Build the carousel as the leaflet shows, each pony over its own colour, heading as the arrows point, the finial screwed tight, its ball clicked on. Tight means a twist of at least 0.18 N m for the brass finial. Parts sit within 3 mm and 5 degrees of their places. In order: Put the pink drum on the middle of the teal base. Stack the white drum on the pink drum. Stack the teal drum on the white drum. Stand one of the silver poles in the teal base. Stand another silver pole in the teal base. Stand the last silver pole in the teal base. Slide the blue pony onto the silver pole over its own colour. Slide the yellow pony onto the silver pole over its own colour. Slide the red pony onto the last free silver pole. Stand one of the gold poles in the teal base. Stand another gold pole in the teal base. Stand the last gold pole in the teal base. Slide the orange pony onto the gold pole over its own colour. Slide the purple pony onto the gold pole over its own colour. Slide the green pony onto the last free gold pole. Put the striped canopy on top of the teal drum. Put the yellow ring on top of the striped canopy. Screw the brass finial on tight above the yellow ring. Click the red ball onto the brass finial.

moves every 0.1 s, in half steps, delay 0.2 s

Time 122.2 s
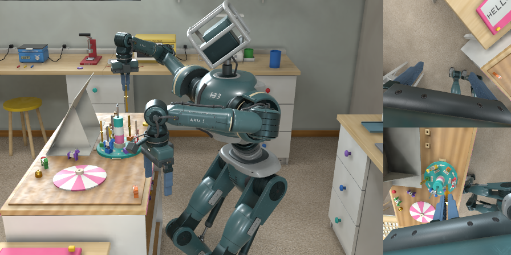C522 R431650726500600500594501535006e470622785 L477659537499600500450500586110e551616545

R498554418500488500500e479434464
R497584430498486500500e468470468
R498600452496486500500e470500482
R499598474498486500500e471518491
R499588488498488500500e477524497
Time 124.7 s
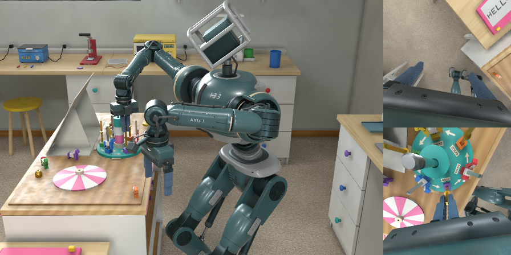C522 R433690707500600498586501551006e458617777 L477659537499600500450500586110e551616545

R500500500500500500518 L496500515500494500500
R500496500 L490502533500486500500
R500480500 L481512557500478500500
R500464502 L477526573500470500500
R505454511 L474538586500466500500e474496505
R511454523 L473540588500464500500e469492508
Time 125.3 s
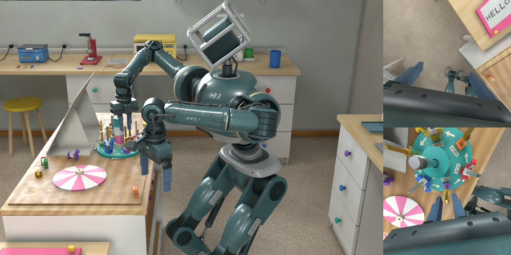C522 R433686707500600498586501551024e459616777 L474661547499600499437500578110e549615545

R518466534e540510527 L477532573502470500500e471492508
R521480542e555480523 L483526555502478500500
R524488545e568452516 L487522544500482500500
R524488547e574446511 L487522544500482500460
R530486563e596448512 L483528559500476500460
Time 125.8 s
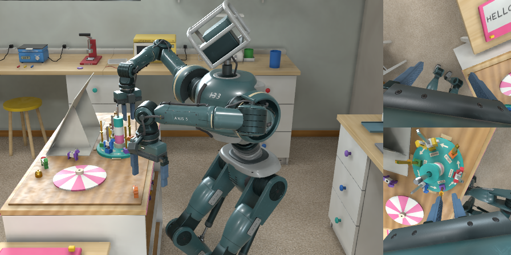C522 R437678716500600498586501552024e472614783 L468670565500600499420500560110e541614548

R540484582500502500500 L477538575500468500460
R550482593 L472542588500464500460
R552484596502500500500e636490508 L471544590500462502460
R550488595e623528513 L471544590502462502460
R547492591e607562517 L473544590502462500464
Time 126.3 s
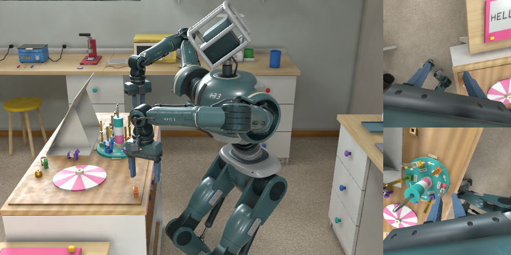C522 R447674736499600499586501551024e503604786 L462679584500600499407500536070e529614552

R542496579e586576514 L473544590500462500500
R534500566502500498500e564572510 L471546590500462500500
R524504545e539552505 L471546588500462502500
R514508529e521534504 L472546586500464502500
R508506515e508518501 L477544575500468500500
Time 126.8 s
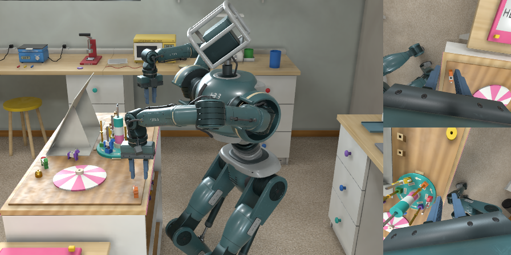C522 R456673755499600499586501551024e525621789 L455691607500600500400500502034e511615563

Re502504500 L481538561502472500500
R500500502 L487530540502480502500
L493522523500488502500
L497512510500494500500
L499506504
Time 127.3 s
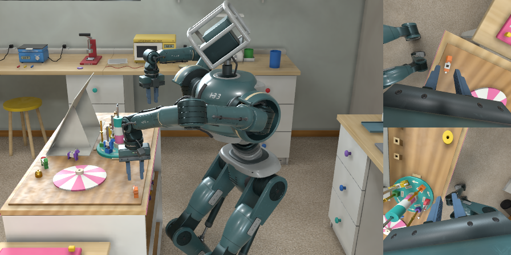C522 R457674757500600500586500552024e526623789 L450700621499600500402500480034e501619573

hold
hold
hold
L500516500
L498536500e493510505
L498548500
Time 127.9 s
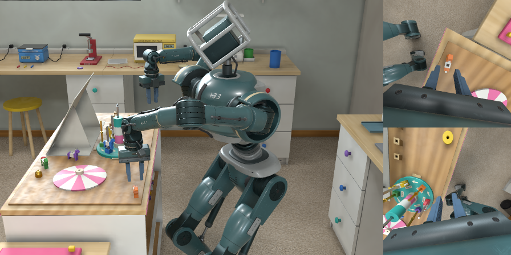C522 R457674757500600500586500551024e526623789 L450701622500600500402500479034e500620573

L498546500500500502500
L500538500
L500526500
hold
hold
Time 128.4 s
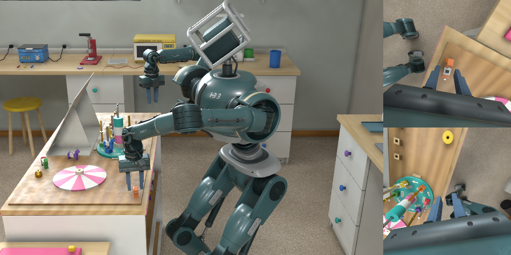C522 R457674757500600500586500552024e526623789 L450712622499600501402499479034e498625574

L500500500
L500500500500500500473
hold
hold
hold
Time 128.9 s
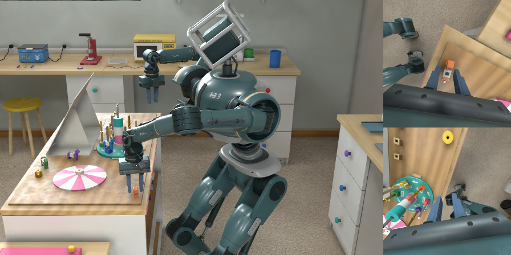C522 R457674757500600500586500552024e526623789 L450713622499600500402499479022e498625574

hold
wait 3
L500492500500502500500
L500486500500508500500
L500486500500518500500
L502490498500528500500
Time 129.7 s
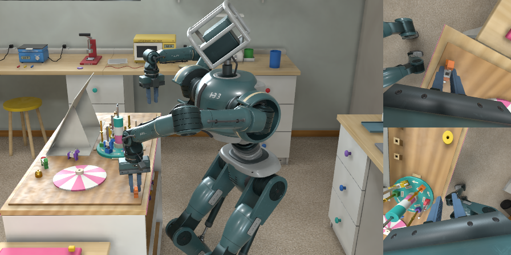C522 R457674757500600500586500551024e526623789 L450712622499600500402499480015e498624574

L502492498500534500500
L504494498500536500500
L504496498500538500500
L506496497500540500500e505494495
L506496497500540500500
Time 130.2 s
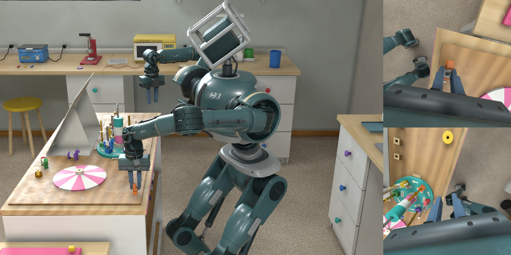C522 R457674757500600500586500551024e526623789 L450709621499600500400499508015e499625573

L505496495500538500500
L505496495500538500500
L505496495500538500500
L506496497500538500500
L506498497500538500500
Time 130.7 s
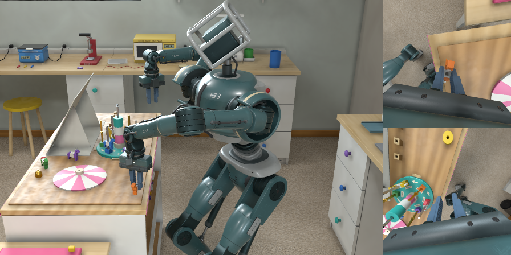C522 R457674757500600500586500551024e526623789 L452708620499600501409499542015e500624571

L505498495500538500500
L505498495500538500500
L506498497500540500500e504494498
L506498497500540500500
L506496497500538500500
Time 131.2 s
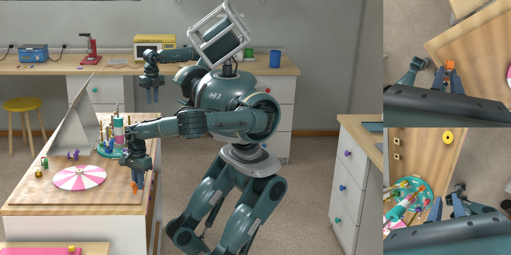C522 R457674757500600500586500551024e526623789 L453708619499600501429499571015e502625569

L505498495500538500500
L505498495500538500500
L505498495500538500500
L505498495500538500500
L505498495500540500500
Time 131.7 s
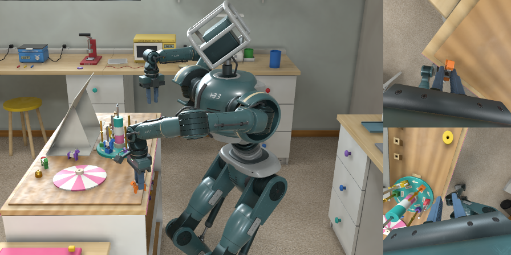C522 R457674757500600500586500551024e526623789 L455707618499600501458499591015e503626567

L507498495500538500500
L508498497500538500500e505496495
L506498497500538500500
L506498497500540500500
L505498495500538500500
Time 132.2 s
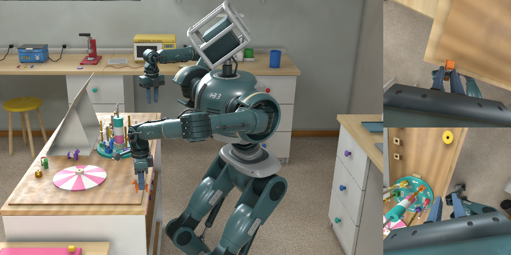C522 R457674757500600500586500552024e526623789 L456707617500600501493499600015e504626566

L505498495500538500500
L505498495500538500500
L505498495500538500500
L505498495500538500500e505496495
L507498495500540500500
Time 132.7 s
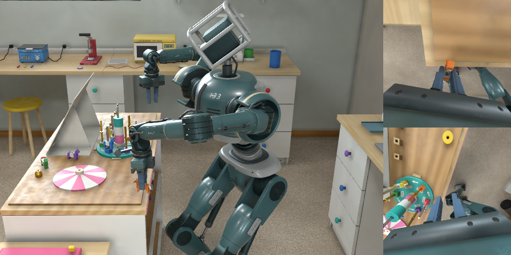C522 R457674757500600500586500551024e526623789 L458706616500600501528500596015e506627564

L507498495500540500500
L505498495500538500500
L505498495500538500500
L506498497500538500500
L506500497500538500500e504496498
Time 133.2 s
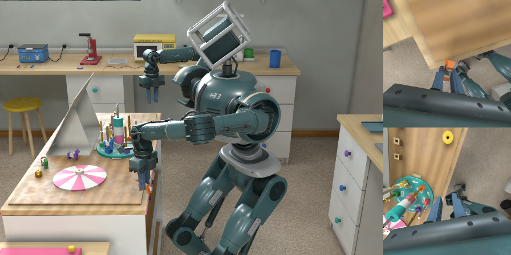C522 R457674757500600500586500551024e526623789 L459706615500600500559500581015e507627562

L506500497500538500500
L507498495500540500500
L507498495500540500500
L505498495500538500500
L505498495500538500500
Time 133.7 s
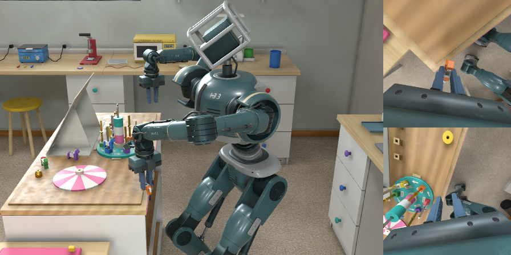C522 R457674757500600500586500551024e526623789 L461705614500600500584500554015e509627561

L505498495500538500500
L505500495500538502500e505498495
L506500497500538502500
L505498495500538500500
L507498495500538500500
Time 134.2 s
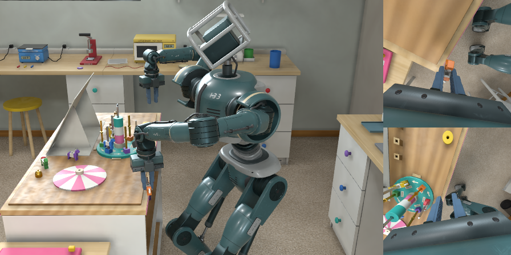C522 R457674757500600500586500551024e526623789 L463705613499600500598501519015e510627560

L507498495500538500500
L506500497500540500500
L506500497500540500500
L505500495500538500500e506492497
L505498495500538500500
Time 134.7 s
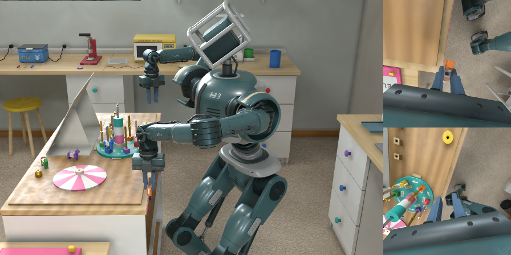C522 R457674757500600500586500552024e526623789 L464705612499600500599501487015e512628558

L505498495500538500500
L505498495500538500500
L505498495500538500500
L508498497500540500500
L507500495500540500500
